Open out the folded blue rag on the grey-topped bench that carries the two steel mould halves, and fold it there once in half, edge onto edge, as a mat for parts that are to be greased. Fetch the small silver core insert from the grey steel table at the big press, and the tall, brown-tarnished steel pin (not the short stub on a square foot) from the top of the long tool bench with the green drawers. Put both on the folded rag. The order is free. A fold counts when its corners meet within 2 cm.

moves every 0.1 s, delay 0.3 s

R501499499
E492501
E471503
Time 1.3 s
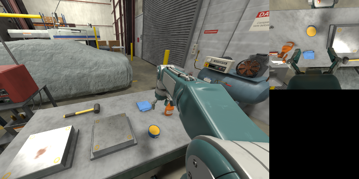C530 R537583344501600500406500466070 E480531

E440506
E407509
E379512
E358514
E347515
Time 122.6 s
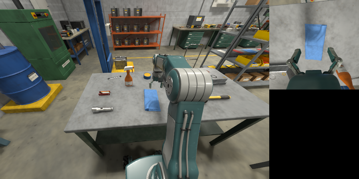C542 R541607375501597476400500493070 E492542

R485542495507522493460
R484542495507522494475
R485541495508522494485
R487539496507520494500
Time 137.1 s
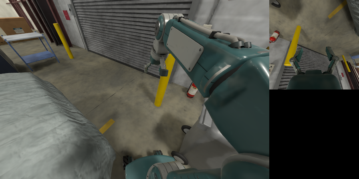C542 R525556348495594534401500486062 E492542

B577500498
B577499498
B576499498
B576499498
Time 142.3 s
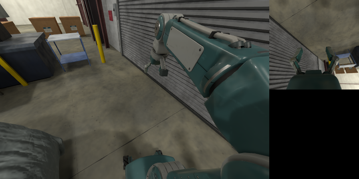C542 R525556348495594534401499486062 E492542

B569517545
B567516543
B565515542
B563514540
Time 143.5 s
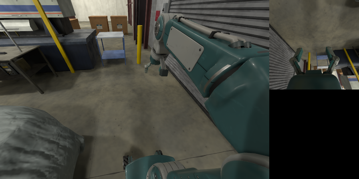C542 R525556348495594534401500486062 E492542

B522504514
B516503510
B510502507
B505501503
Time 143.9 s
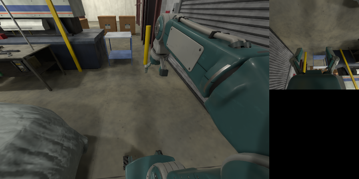C542 R525556348495594534401500486062 E492542

B503500501
B506500502
B512499504
B518499506
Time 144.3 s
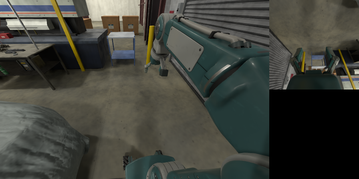C542 R525556348495594534401500486062 E492542

B523498507
B528498509
B533498511
B538497512
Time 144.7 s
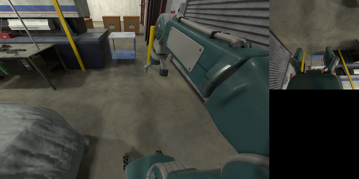C542 R525556348495594534401500486062 E492542

B542497514
B547497516
B551497517
B555497518
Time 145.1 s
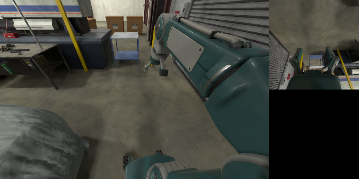C542 R525556348495594534401500486062 E492542

B558496519
B561496520
B565496521
B568496522
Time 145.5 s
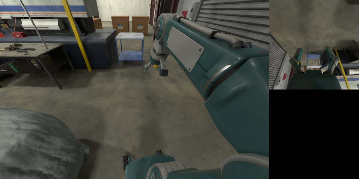C542 R525556348495594534401499486062 E492542

B570496523
B571496524
B573496524
B574496524
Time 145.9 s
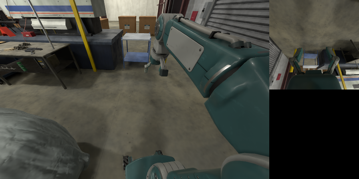C542 R525556348495594534401500486062 E492542

B575496525
B576496525
B576496525
B575496525
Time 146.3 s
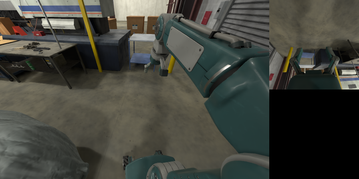C542 R525556348495594534401499486062 E492542

B574496525
B573495524
B571495523
B569496523
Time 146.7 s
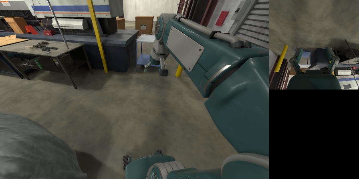C542 R525556348495594534401499486062 E492542

B567496522
B564496521
B561496520
B558497519
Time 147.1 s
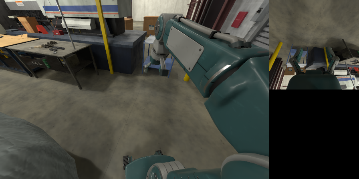C542 R525556348495594534401499486062 E492542

B554497518
B550497517
B546497515
B542497514
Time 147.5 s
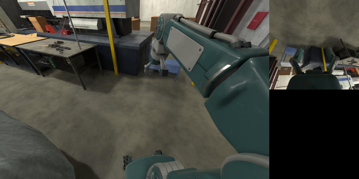C542 R525556348495594534401499486062 E492542

B536497512
B531498511
B527498509
B522499507
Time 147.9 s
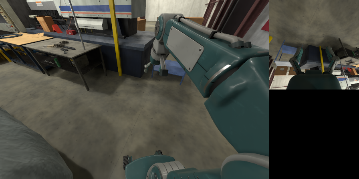C542 R525556348495594534401500486062 E492542

B517499505
B511499504
hold
B503500501
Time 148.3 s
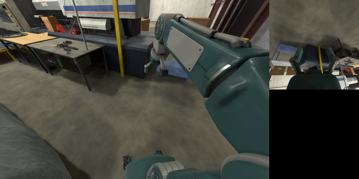C542 R525556348495594534401499486062 E492542

B506501501
B512503502
B518505504
B524506506
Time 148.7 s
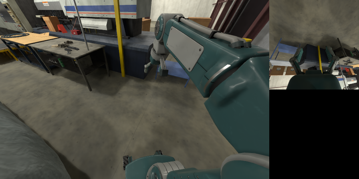C542 R525556348495594534401499486062 E492542

B530507507
B536508508
B541510509
B546511510
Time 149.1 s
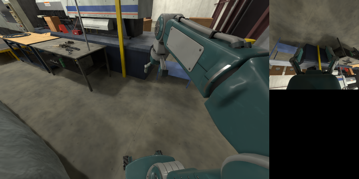C542 R525556348495594534401499486062 E492542

B550512511
B554513512
B558514513
B562515514
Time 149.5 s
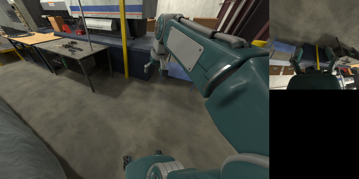C542 R525556348495594534401499486062 E492542

B565515514
B567516515
B569517516
B570517516
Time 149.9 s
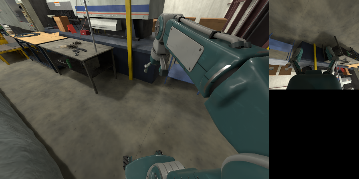C542 R525556348495594534401499486062 E492542

B571517516
B573518516
B573518516
B572518516
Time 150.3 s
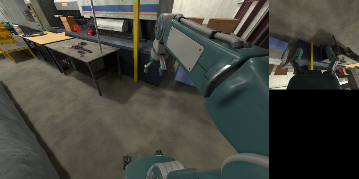C542 R525556348495594534401499486062 E492542

B571517516
B570517516
B567516515
B564516514
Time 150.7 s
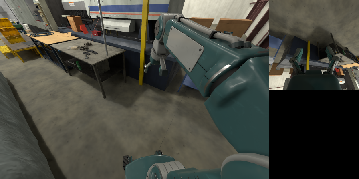C542 R525556348495594534401499486062 E492542

B562515514
B559514513
B555513512
B550512511
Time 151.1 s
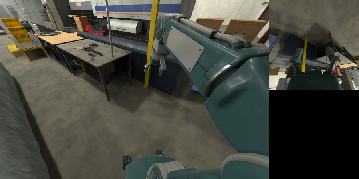C542 R525556348495594534401499486062 E492542

B546511511
B541510510
B536508508
B530507506
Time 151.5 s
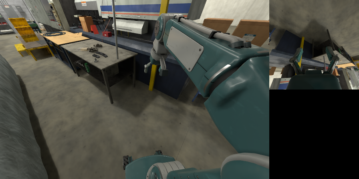C542 R525556348495594534401500486062 E492542

B525506505
B519504504
B513503503
B506502502
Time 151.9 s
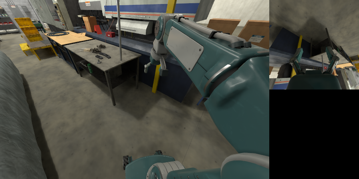C542 R525556348495594534401500486062 E492542

hold
hold
hold
hold
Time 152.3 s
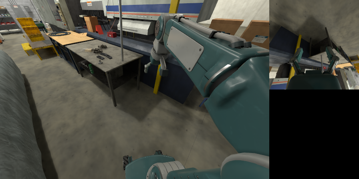C542 R526556348495594534401500486062 E492542

hold
B502501500
B506504501
B510508502
B514511502
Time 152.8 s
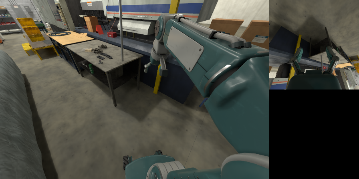C542 R525556348495594534401500486062 E492542

B518513502
B523516503
B526519504
B530521504
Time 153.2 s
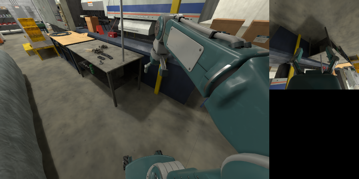C542 R525556348495594534401499486062 E492542

B533524505
B537527505
B540529506
B543531506
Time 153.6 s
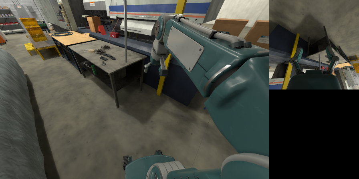C542 R525556348495594534401499486062 E492542

B546533507
B549535507
B551537507
B553539508
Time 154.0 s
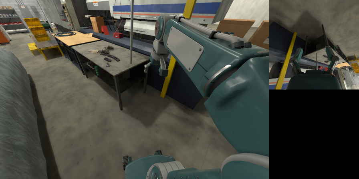C542 R525556348495594534401499486062 E492542

B555541508
B557542508
B558542508
B560543509
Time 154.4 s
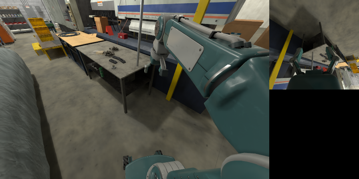C542 R525556348495594534401499486062 E492542

B561544509
B561545509
B561545509
B561545509
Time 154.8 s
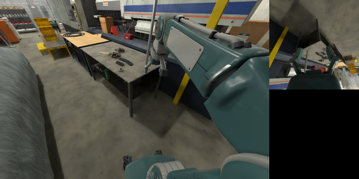C542 R525556348495594534401499486062 E492542

B561544508
B561544508
B561544509
B559543509
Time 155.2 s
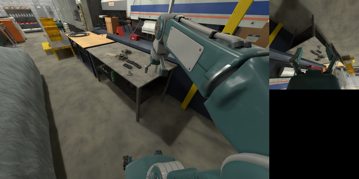C542 R525556348495594534401499486062 E492542

B557542508
B556541508
B554539508
B552538508
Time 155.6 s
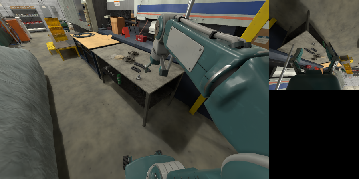C542 R525556348495594534401500486062 E492542

B550536507
B547534506
B544532506
B541530506
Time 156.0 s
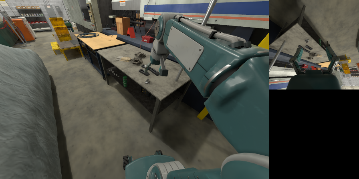C542 R525556348495594534401500486062 E492542

B538528506
B535525505
B531522504
B528520504
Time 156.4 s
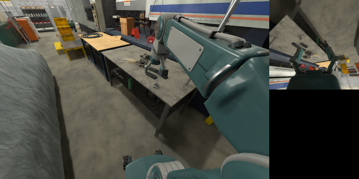C542 R526556348495594534401500486062 E492542

B524517504
B520514503
B515511502
B511509502
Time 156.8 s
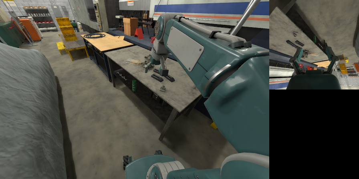C542 R526556348495594534401500486062 E492542

B508506501
hold
hold
hold
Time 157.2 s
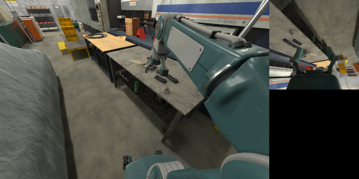C542 R526556348495594534401500486062 E492542

hold
hold
R512513510500502500500
R523527522499505500500
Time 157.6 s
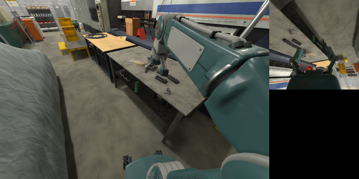C542 R526556348495594534401499486062 E492542

R529534527498506500500
R528533526499506500500
R528533526500506500500
R528533527499506500500
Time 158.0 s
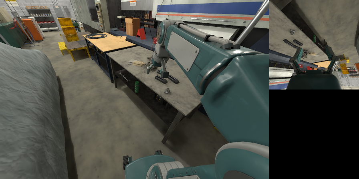C542 R530562353496594533401499489062 E492542

R528532526499505500500
R528532526499505500500
R528532526500506500500
R528533526500506500500
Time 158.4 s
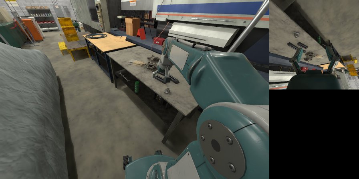C542 R542577364498595531400499498062 E492542

R528533526499506499500
R528532526499506499500
R527532526499506500500
R527532526500506500500
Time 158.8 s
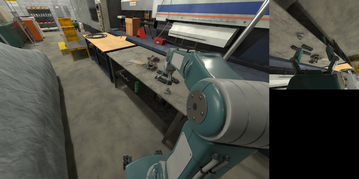C542 R553591376500595530400499506062 E492542

R527533526500506500500
R528532526499506500500
R528532526499505500500
R527532527500505499500
